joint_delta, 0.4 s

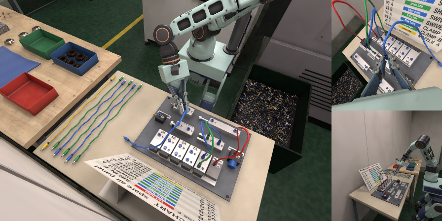R joints -66 41 -93 134 83 80 -121, 438 91 1050, 33 51 -80, 79 -61 -7, 11. Torso joints 380. Base. Camera 860 223 1651, -51 -25 -82, -49 87 4

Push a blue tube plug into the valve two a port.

R638560712418635521366489 B500500500
